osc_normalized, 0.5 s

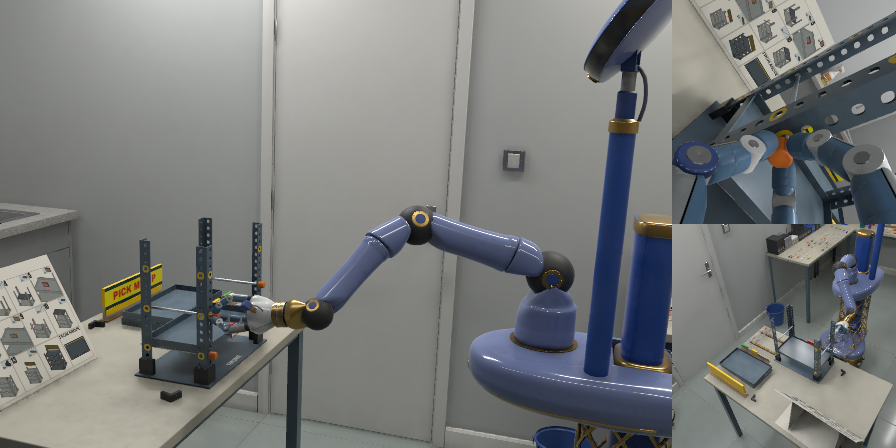R 793 289 179, 99 2 -15, 10 -86 49, 10, tips 0 -14 146, 9 5 145, -13 8 146. Base. Camera 10 1725 738, 32 -93 -20, -94 -33 3

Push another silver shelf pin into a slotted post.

[0.056, 0.004, 0.007, 0.000, 0.000, 0.000, 0.83, 0.000, 0.004, -0.006, 0.000, 0.000, 0.000, 0.010, -0.006, -0.010, 0.000, 0.000, 0.000]
